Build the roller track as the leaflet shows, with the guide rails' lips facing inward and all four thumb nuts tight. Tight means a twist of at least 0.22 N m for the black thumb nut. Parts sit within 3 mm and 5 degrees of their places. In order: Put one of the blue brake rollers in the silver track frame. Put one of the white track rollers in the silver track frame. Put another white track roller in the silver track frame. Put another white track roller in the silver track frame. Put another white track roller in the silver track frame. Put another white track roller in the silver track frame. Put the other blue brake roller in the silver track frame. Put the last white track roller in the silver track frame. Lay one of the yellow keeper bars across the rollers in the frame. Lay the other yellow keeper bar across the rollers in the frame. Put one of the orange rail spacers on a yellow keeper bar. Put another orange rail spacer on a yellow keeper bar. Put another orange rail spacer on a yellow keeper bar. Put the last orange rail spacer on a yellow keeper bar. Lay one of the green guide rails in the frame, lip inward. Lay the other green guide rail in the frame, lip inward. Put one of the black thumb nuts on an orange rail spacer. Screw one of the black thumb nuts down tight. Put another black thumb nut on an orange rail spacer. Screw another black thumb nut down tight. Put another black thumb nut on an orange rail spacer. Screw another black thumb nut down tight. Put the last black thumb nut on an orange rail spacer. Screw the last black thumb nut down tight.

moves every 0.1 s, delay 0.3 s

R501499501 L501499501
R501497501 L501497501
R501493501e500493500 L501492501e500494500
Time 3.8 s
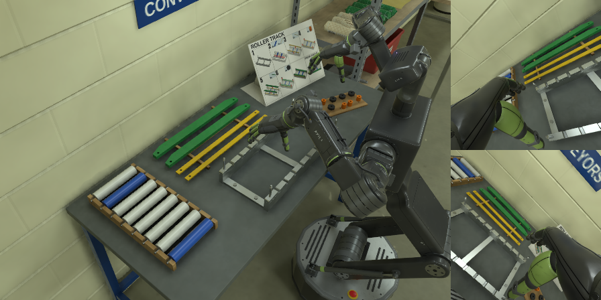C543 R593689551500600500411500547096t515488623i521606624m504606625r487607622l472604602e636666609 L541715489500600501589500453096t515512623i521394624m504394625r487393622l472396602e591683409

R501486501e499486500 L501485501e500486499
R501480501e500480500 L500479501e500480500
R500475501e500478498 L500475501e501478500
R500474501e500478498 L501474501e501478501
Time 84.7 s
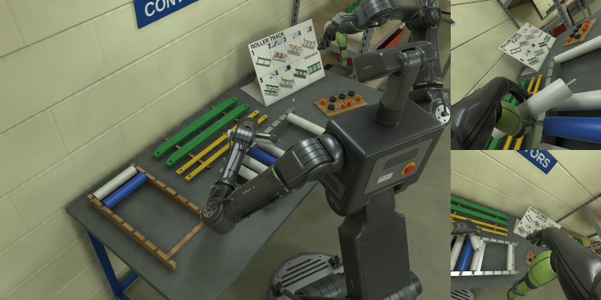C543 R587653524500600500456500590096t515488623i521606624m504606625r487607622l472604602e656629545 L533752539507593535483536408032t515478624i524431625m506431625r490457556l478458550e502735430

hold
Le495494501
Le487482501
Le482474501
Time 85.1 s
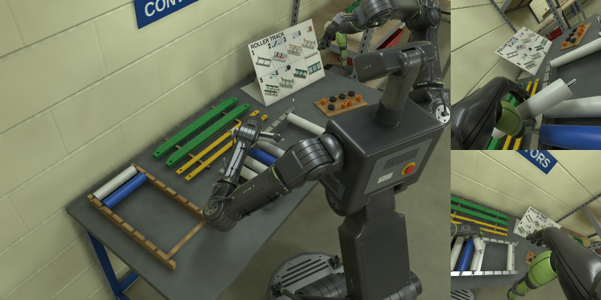C543 R587653524500600500456500590096t515488623i521606624m504606625r487607622l472604602e656629545 L533752539507593535482536408032t515478624i524431625m506431625r490457556l478458550e502735431

Le482472502
Le484473503
Le486474503
Le488475504
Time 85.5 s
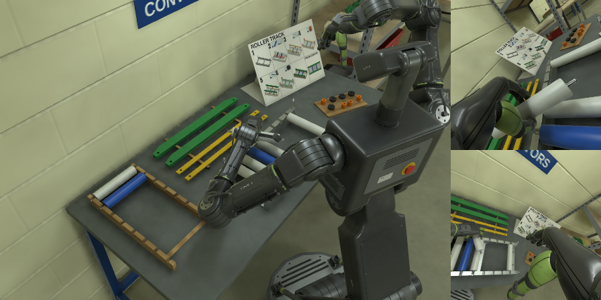C543 R587654524500600500456500590096t515488623i521606624m504606625r487607622l472604602e656630545 L533752539507593535482536408032t515478624i524431625m506431625r490457556l478458550e496726431

Le490478504
Le492480505
Le493481505
Le495485504
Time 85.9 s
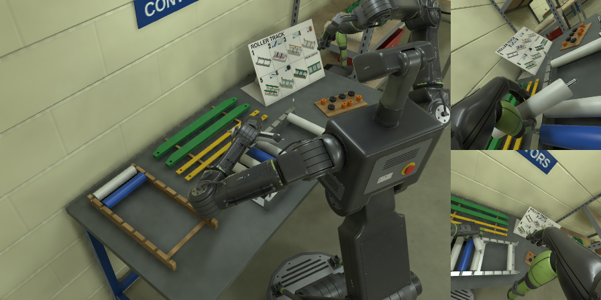C543 R587653524500600500456500590096t515488623i521606624m504606625r487607622l472604602e656630545 L533752539507593535482536408032t515478624i524431625m506431625r490457556l478458550e491716433

hold
hold
hold
L513499505500504500500
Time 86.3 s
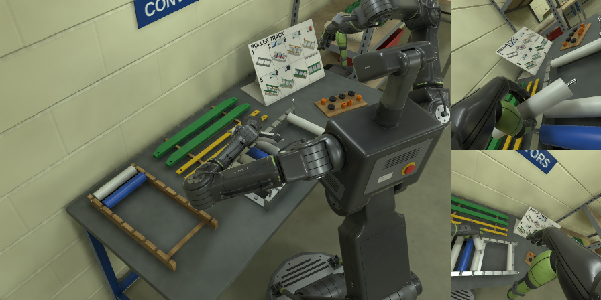C543 R587653524500600500456500590096t515488623i521606624m504606625r487607622l472604602e656629545 L533752539507593535482536408032t515478624i524431625m506431625r490457556l478458550e488710434

L525499512500507500500
L530498515500508500500
L532497516500509500500
L541497521500511500500
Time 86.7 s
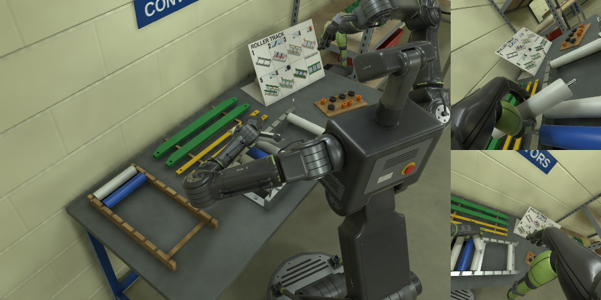C543 R587653524500600500456500590096t515488623i521606624m504606625r487607622l472604602e656629545 L537752541508593535479536409032t515478624i524431625m506431625r490457556l478458550e489712438

L551498526500514500500
L557499529500516500500e517509556
L559501530500517500500e521505557
L556507528501516500500e524504552
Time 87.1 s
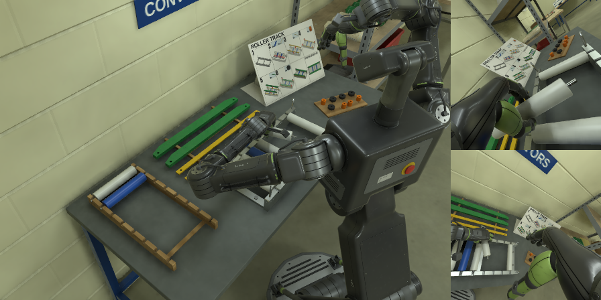C543 R587653524500600500456500590096t515488623i521606624m504606625r487607622l472604602e656629545 L552752550514593533466536413032t515478624i524431625m506431625r490457556l478458550e492718455

L548515523501514500500
L532522515501509500500
L515523507
L505516501
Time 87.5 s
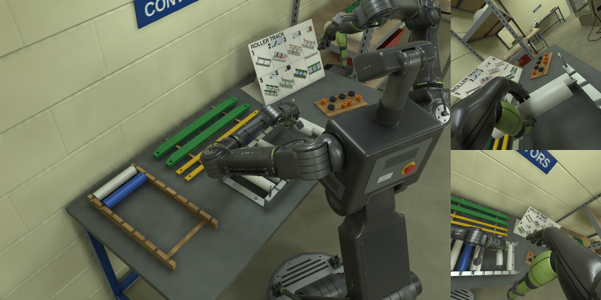C543 R587654524500600500456500590096t515488623i521606624m504606625r487607622l472604602e656629545 L579756564522594528443535425032t515478624i524431625m506431625r490457556l478458550e502720478

hold
hold
Li500509498m499508498
hold
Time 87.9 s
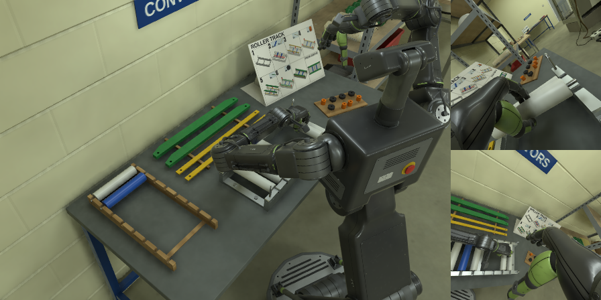C543 R587653524500600500456500590096t515488623i521606624m504606625r487607622l472604602e656629545 L583763566523593528442536427032t515478624i524431625m506431625r490457556l478458550e506723480

L501499499
L501503499
L501510499
L501515499499500499500
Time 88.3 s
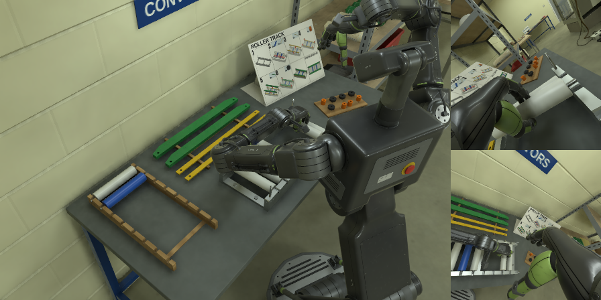C543 R587653524500600500456500590096t515488623i521606624m504606625r487607622l472604602e656629545 L583763566523593528442536427032t515478624i525431625m506431625r490457556l478458550e506724480

L501515499
L501511499500500500500
hold
hold
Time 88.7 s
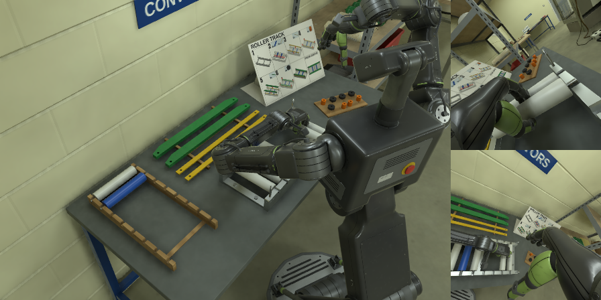C543 R587653524500600500456500590096t515488623i521606624m504606625r487607622l472604602e656629545 L583768566524593527442536427032t515478624i525431625m506431625r490457556l478458550e507726479

hold
hold
hold
L500498499
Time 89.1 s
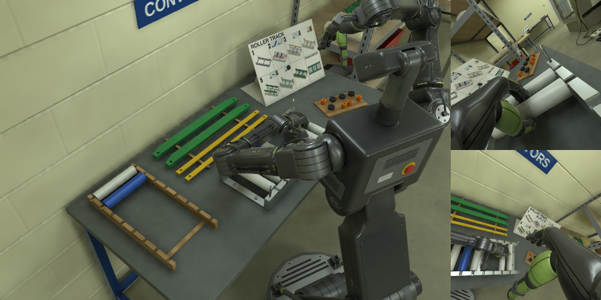C543 R587653524500600500456500590096t515488623i521606624m504606625r487607622l472604602e656629545 L583770566523593527442536427032t515478624i525431625m506431625r490457556l478458550e507727479

L499498498
hold
L500499499
hold
Lt501485496i499508498m500506498
Lt500495499i500503499m500502499
Lt500501500i500499500m500499500
Lt500503500i500497500m500497500
Lt500505500i500495500m500495500
hold
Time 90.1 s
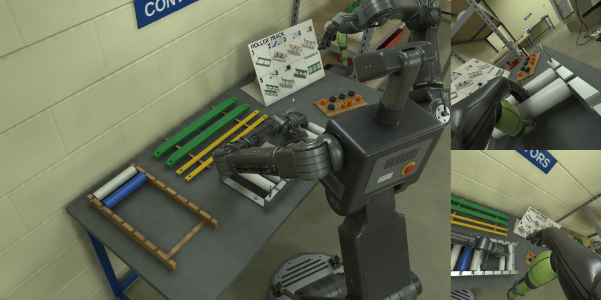C543 R587653524500600500456500590096t515488623i521606624m504606625r487607622l472604602e656629545 L583770566523593527442536427033t515478624i525430625m506430625r490457556l478458550e507726479

Lt500501500i500496500r500501502l500501501
Li499498500r500504503l501502505
L501497499r500501505l500501504
L500487497i499500500r500501504l500500504
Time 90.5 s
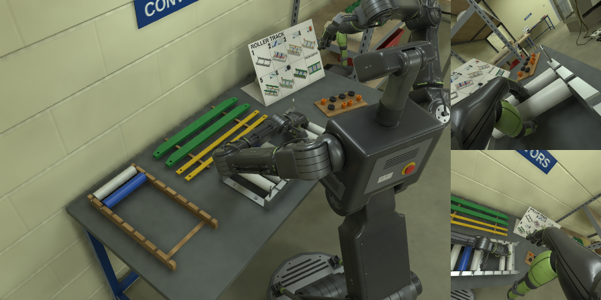C543 R587653524500600500456500590096t515488623i521606624m504606625r487607622l472604602e656629545 L583770566523593528442536427043t515483624i525425626m506425625r490457556l478458550e507726479

L498474496r500499505l501501504
L494461495
L489454493500499500500m501500500r500500503l501501503
L473462486500493500500r500500502
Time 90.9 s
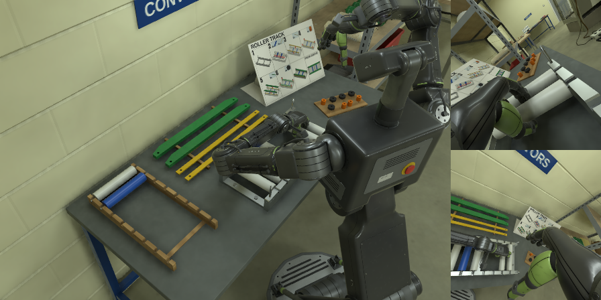C543 R587653524500600500456500590096t515488623i521606624m504606625r487607622l472604602e656629545 L582764565523593528442536427043t515482624i524424626m506424625r490459562l478460556e505724479

L456476478500487500500
L447489474500484500500r500501501e475490454
L444495473500484500500
L445498473499485500500
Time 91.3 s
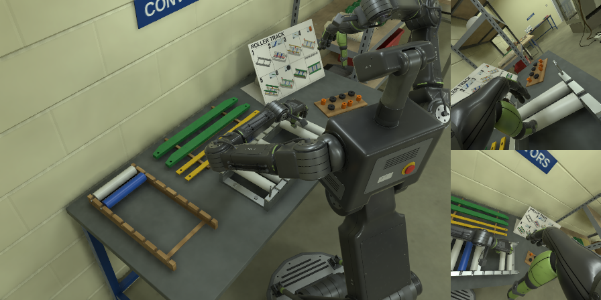C543 R587653524500600500456500590096t515488623i521606624m504606625r487607622l472604602e656629545 L571749560520593530450536422043t515482624i524424626m507424625r490459565l479461559e497718470

L447499475499486500500
L457499480500488501500
L468500485500491501500
L473500487500492500500
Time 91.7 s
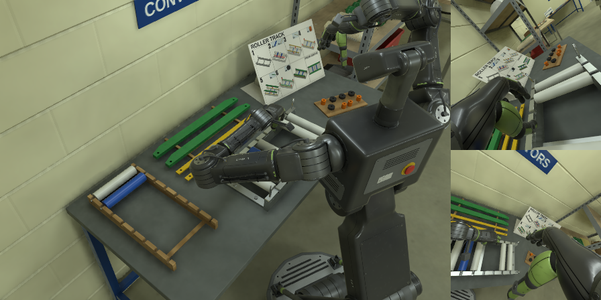C543 R587653524500600500456500590096t515488623i521606624m504606625r487607622l472604602e656629545 L546748548513593534469536412043t515482624i524424626m507424625r490460566l479461559e489712448

L475499488500493500500
L485499492
L496499497
hold
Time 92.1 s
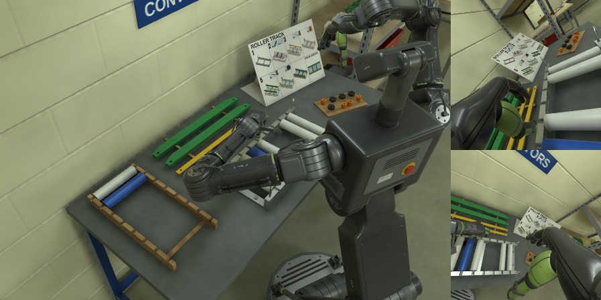C543 R587653524500600500456500590096t515488623i521606624m504606625r487607622l472604602e656630545 L534748542509593535479536409043t515482624i524424626m507424625r490460566l479461559e488708436

hold
hold
L502498499500499500500
hold
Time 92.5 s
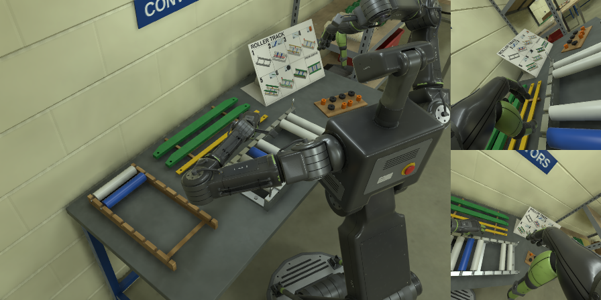C543 R587653524500600500456500590096t515488623i521606624m504606625r487607622l472604602e656630545 L531748541509593535481536409043t515482624i524424626m507424625r490460566l479461559e488708435

Le504511499
Le506518497
L501500500e508522497
Le509523498
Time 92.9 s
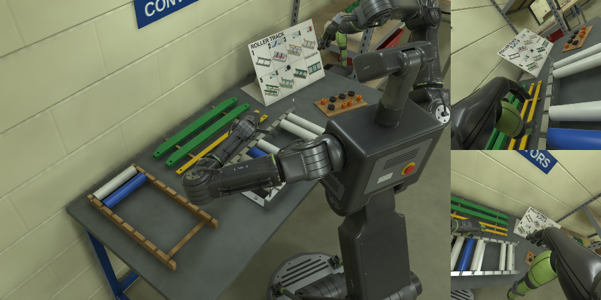C543 R587653524500600500456500590096t515488623i521606624m504606625r487607622l472604602e656629545 L532748541508593535482536409043t515482624i524424626m507424625r490460566l479461559e488709435

Le511524498
Le512526498
Le514527499
Le516529500
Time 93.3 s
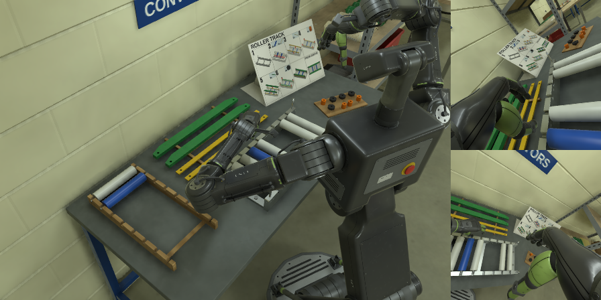C543 R587653524500600500456500590096t515488623i521606624m504606625r487607622l472604602e656629545 L532748541508593535482536409043t515482624i524424626m507424625r490460566l479461559e492719433

Le519530501
Le522531503
Le521527504
hold
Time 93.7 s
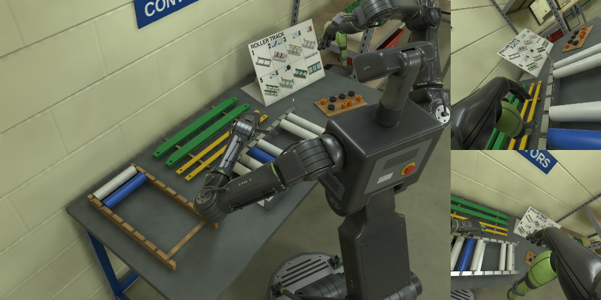C543 R587653524500600500456500590096t515488623i521606624m504606625r487607622l472604602e656630545 L532748541509593535482536409043t515482624i524424626m507424625r490460566l479461559e499731433

hold
L501499499
hold
hold
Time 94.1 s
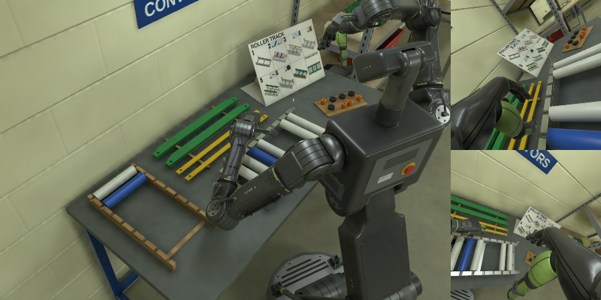C543 R587653524500600500456500590096t515488623i521606624m504606625r487607622l472604602e656630545 L532748541508593535482536409043t515482624i524424626m507424625r490460566l479461559e504738434

L490499494500497501500
L478499489500494501500e497494482
L473498486500493500500e497492479
L472498485500492500500
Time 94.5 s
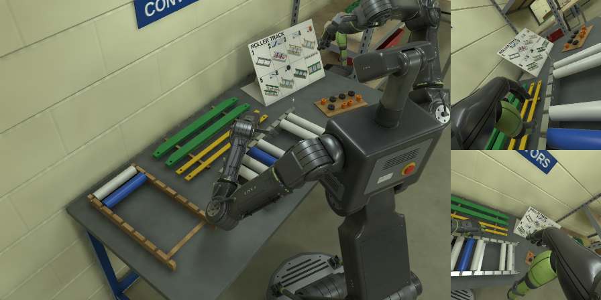C543 R587653524500600500456500590096t515488623i521606624m504606625r487607622l472604602e656630545 L531748541508593535482536408043t515482624i524424626m507424625r490460566l479461559e504737432

L462499481500489500500
L451499477500486500500
L445499475500485500500
L444498474500485501500e501482470
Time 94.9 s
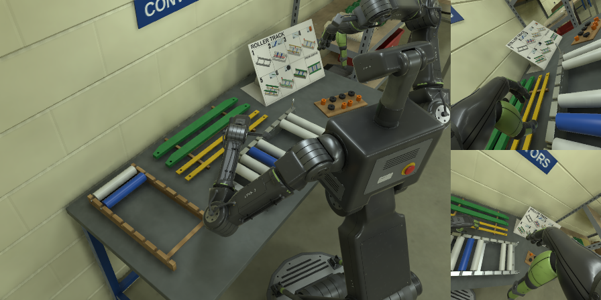C543 R587653524500600500456500590096t515488623i521606624m504606625r487607622l472604602e656630545 L518748535504593536493536407043t515482624i524424626m507424625r490460566l479461559e502733422

L446498475500485501500e504488476
L446499475499485500500e505492480
L445500474499485500500
L445499474500485501500
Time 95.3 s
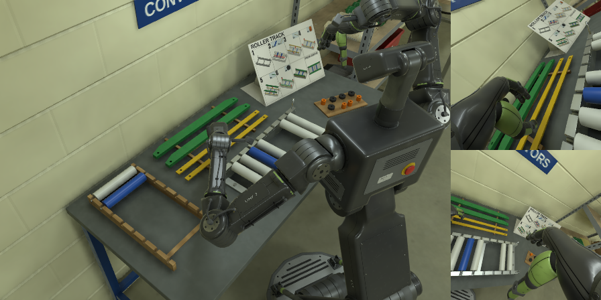C543 R587653524500600500456500590096t515488623i521606624m504606625r487607622l472604602e656630545 L491748522495593536516536408043t515482624i524424626m507424625r490460566l479461559e503725408

L445499474500485501500
L445499473499484501500
L446499474499484501500
L446499476500485500500
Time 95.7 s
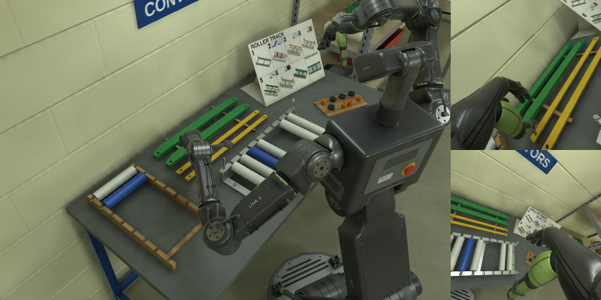C543 R587653524500600500456500590096t515488623i521606624m504606625r487607622l472604602e656630545 L466748510487593534536536414043t515482624i524424626m507424625r490460566l479461559e505723402

L445499476500485500500
L446499476500485501500
L446502475500484501500
L448507476499484501500
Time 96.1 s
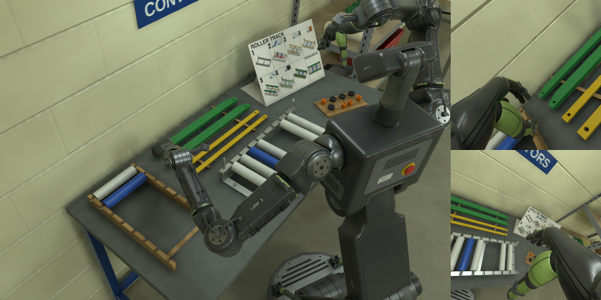C543 R587653524500600500456500590096t515488623i521606624m504606625r487607622l472604602e656630545 L442748499481593530555535424043t515482624i524424626m507424625r490460566l479461559e504722403

L453518478499486501500
L462527482500489501500
L477532489500494501500
L492530495
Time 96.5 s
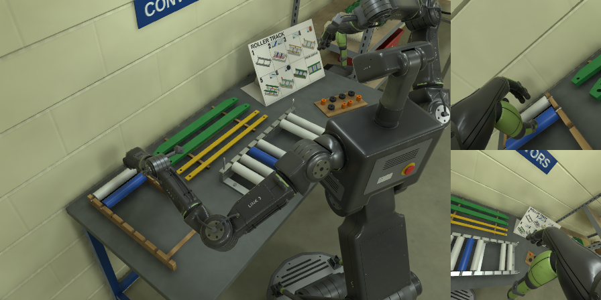C543 R587653524500600500456500590096t515488623i521606624m504606625r487607622l472604602e656630545 L419753488474594524570535438043t515482624i524424626m507424625r490460566l479461559e501722407

L500518499
hold
hold
L502499500
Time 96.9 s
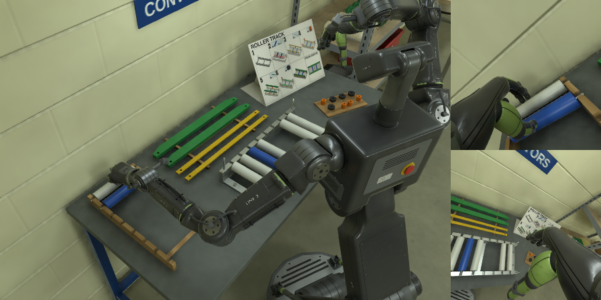C543 R587653524500600500456500590096t515488623i521606624m504606625r487607622l472604602e656630545 L413765485473594523573535442043t515482624i524424626m507424625r490460566l479461559e501725411

L501501500
L500507501
L500515502
L499517503
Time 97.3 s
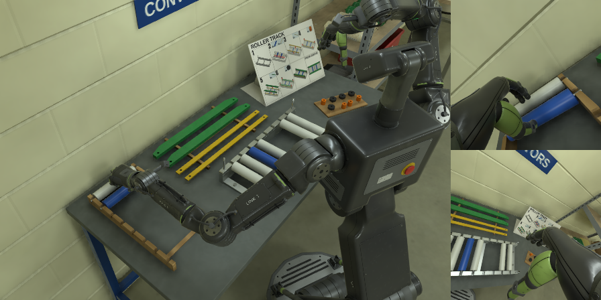C543 R587653524500600500456500590096t515488623i521606624m504606625r487607622l472604602e656630545 L413765485472593523573536442043t515482624i524424626m507424625r490460566l479461559e501725411

L499515503
L499513502
L499513501
L500507501
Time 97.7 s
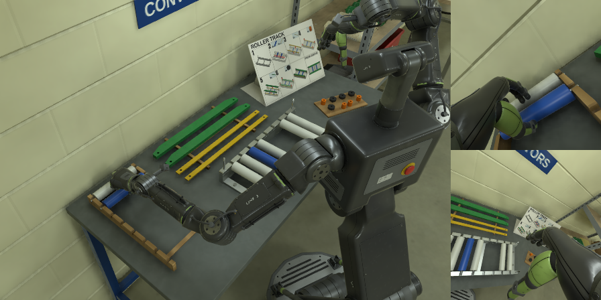C543 R587653524500600500456500590096t515488623i521606624m504606625r487607622l472604602e656630545 L412771486472593523573536442043t515482624i524424626m507424625r490460566l479461559e502728415

hold
hold
L502498499500499500500
hold
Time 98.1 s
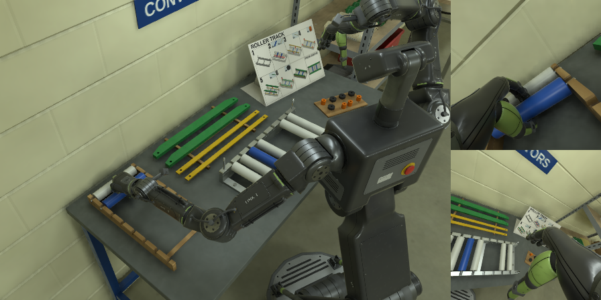C543 R587653524500600500456500590096t515488623i521606624m504606625r487607622l472604602e656630545 L411776487472593523573536442043t515482624i524424626m507425625r490460566l479461559e502729417

Lt500496500i500505500m500505500
hold
Lt500496500i500505500m500505500
Lt500497500i500506500m500501500
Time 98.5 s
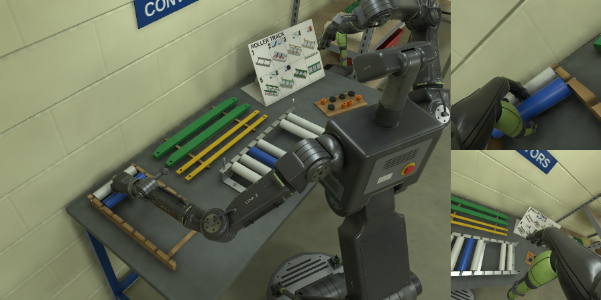C543 R587653524500600500456500590096t515488623i521606624m504606625r487607622l472604602e656630545 L411776487472593522573536442042t515482624i524424626m507425625r490460566l479461559e502729417

Lt500502501
Lt500494499i500503499m499504499
Lt501485497i499505498m499508498r500500497l500500498
Lt502479495i499508498m499510497
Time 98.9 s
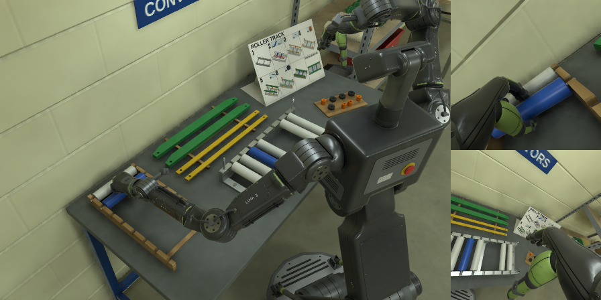C543 R587653524500600500456500590096t515488623i521606624m504606625r487607622l472604602e656630545 L411776487472593522573536442035t515480625i524431626m507429626r490460566l479461559e502729417

Lm500509497r500500497l501500497
Lt502480495i499510498m500510497r500500497
Lr500500497l501499498
Lr500500497l500500498
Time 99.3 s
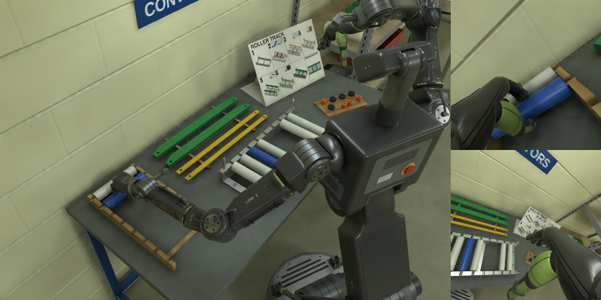C543 R587653524500600500456500590096t515488623i521606624m504606625r487607622l472604602e656630545 L411776487472593522573536442031t515477624i524431625m506430625r490460563l479461557e502730417

L501491500
L501480500r500499497l500500498
L506467501501501501500
L514458504500502500500
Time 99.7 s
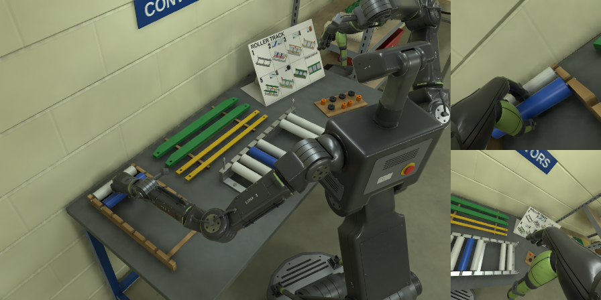C543 R587653524500600500456500590096t515488623i521606624m504606625r487607622l472604602e656630545 L411775487472594522573535442031t515477624i524431625m506431625r490460560l479461554e502729416

L527461510500506500500r499499498l500499498
L543474516500512500500
L554488520500516500500
L557493521500517500500r500498499l500499499
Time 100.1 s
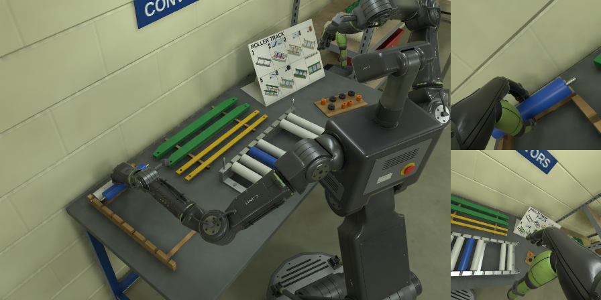C543 R587653524500600500456500590096t515488623i521606624m504606625r487607622l472604602e656630545 L419759490473593524569536438031t515477624i524431625m506431625r490459557l479460552e501725410

L558496522500516499500e506498487
L558498523500516499500
L558498523500516499500
L557497522500516500500
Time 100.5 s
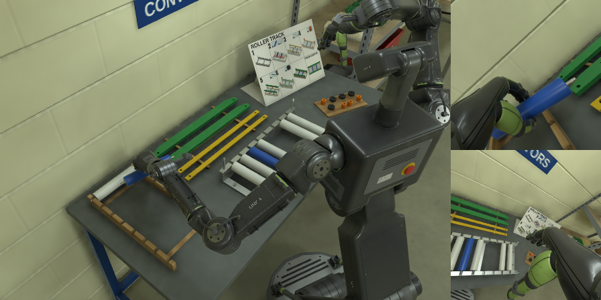C543 R587654524500600500456500590096t515488623i521606624m504606625r487607622l472604602e656630545 L443757500480593530553536423031t515477624i524431625m506431625r490457556l478458551e505724403

L557498522500516500500
L558497522501516499500
L556497522501516499500
L557496521500516500500
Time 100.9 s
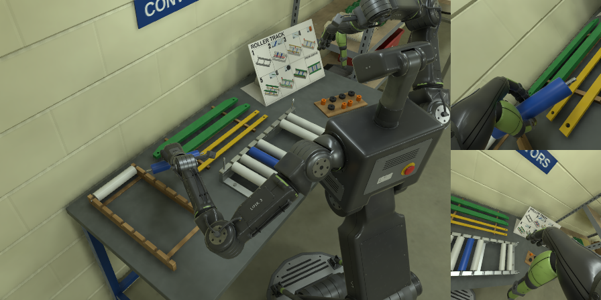C543 R587653524500600500456500590096t515488623i521606624m504606625r487607622l472604602e656630545 L467757510487593533533536413031t515477624i524431625m506431625r490457556l478458551e506725402

L557496521500516500500
L556496521501516499500
L557497522500516499500
L558497522500516500500t501479495
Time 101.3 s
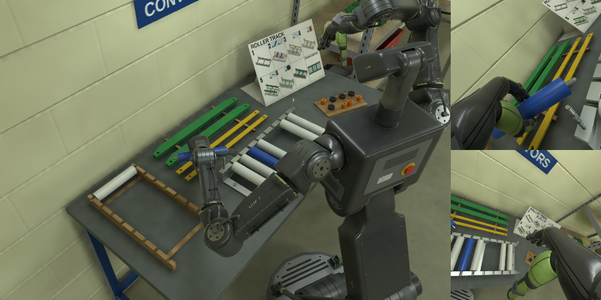C543 R587653524500600500456500590096t515488623i521606624m504606625r487607622l472604602e656630545 L491756520495593535512536407031t515477624i524431625m506431625r490457556l478458551e505725405

L558496522501516500500
L558497522501516500500
L557497522500516500500e506523536
L557496522500516499500
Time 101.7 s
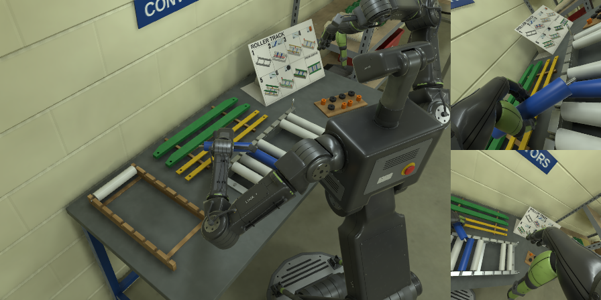C543 R587653524500600500456500590096t515488623i521606624m504606625r487607622l472604602e656630545 L516756530504593536490536407031t515477624i524431625m506431625r490457556l478458551e503730415

L551496520500514499500
L540497515500511500500
L531497512501509500500
L528497511501508500500
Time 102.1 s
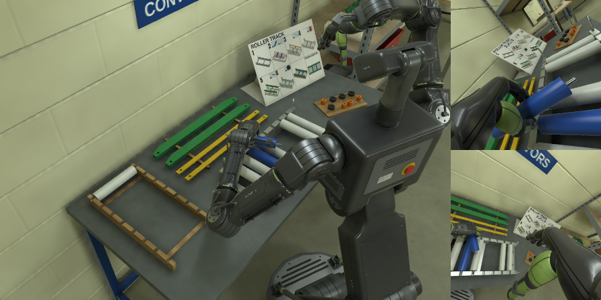C543 R587653524500600500456500590096t515488623i521606624m504606625r487607622l472604602e656630545 L538755540512594533470535411031t515477624i524431625m506431625r490457556l478458551e506739431

L522498508500506499500
L511498503
hold
L501498499
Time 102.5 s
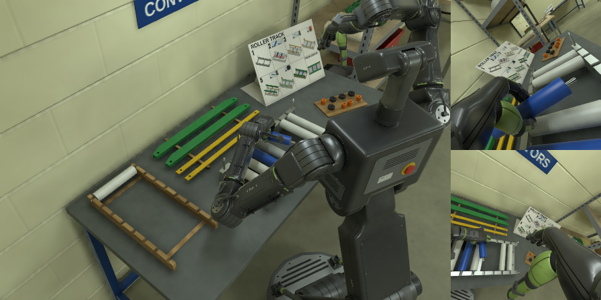C543 R587653524500600500456500590096t515488623i521606624m504606625r487607622l472604602e656630545 L548755544516593532461536415031t515477624i524431625m506431625r490457556l478458551e508743441

hold
L501498500e496495500
Le486485501
Le479477501
Le478475501
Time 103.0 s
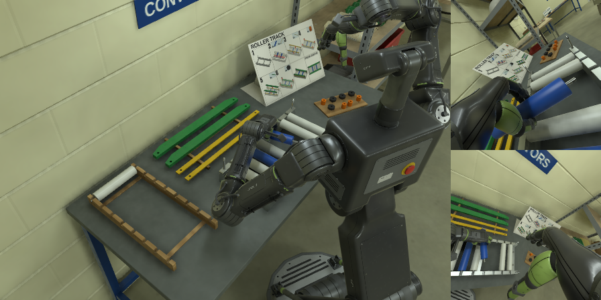C543 R587653524500600500456500590096t515488623i521606624m504606625r487607622l472604602e656629545 L549755544516593532461536415031t515477624i524431625m506431625r490457556l478458551e508742441

Le481475502
Le483475503
Le485477503
hold
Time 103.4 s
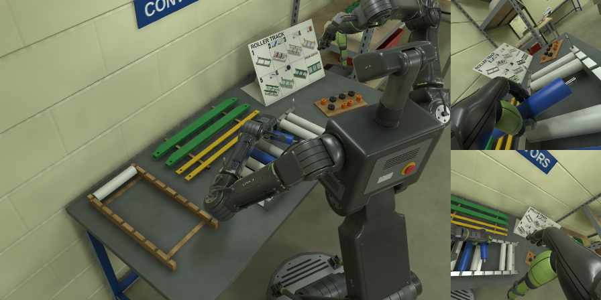C543 R587654524500600500456500590096t515488623i521606624m504606625r487607622l472604602e656629545 L548755544516593532461536415031t515477624i524431625m506431625r490457556l478458551e499732442

hold
hold
L513498504500503500500
L525498508500507501500
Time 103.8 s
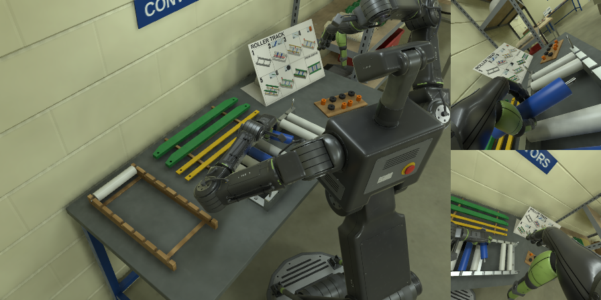C543 R587653524500600500456500590096t515488623i521606624m504606625r487607622l472604602e656629545 L548755544516593532461536415031t515477624i524431625m506431625r490457556l478458551e495726442

L530499511500508501500
L531500512500509500500
L538503515501512500500
L543508518500513500500
